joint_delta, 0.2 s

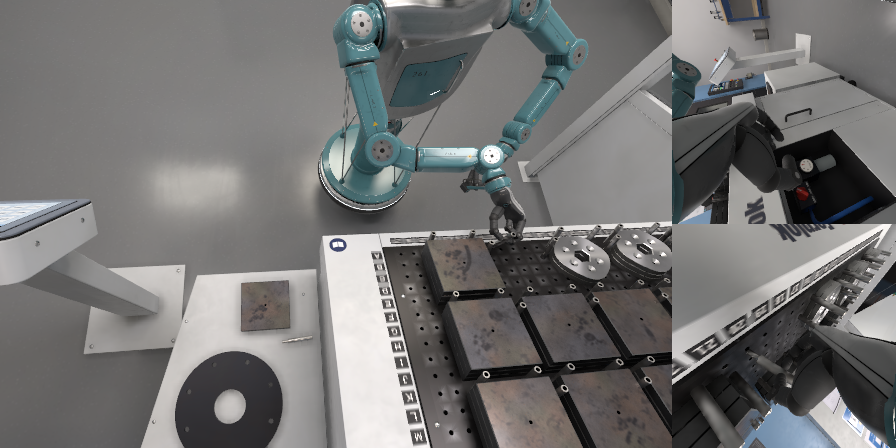R joints 65 3 -67 81 -25 -71 -22, 683 -26 365, 78 -62 -5, 60 77 -19, 2, tips 18 34 107, 20 57 107, 6 45 63. L joints 40 59 -77 107 2 -1 -22, 458 163 117, 80 -17 -58, 21 98 0, 15, tips 17 -26 106, 17 -68 108, 6 -44 74. Torso joints 240. Base. Camera 797 -618 1217, -32 21 -92, 33 94 10

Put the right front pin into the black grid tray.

R501497501489504507500498t501508496i501492495m500500500 L500500500500500500500501t500501500i500501500m500500499 B500500500
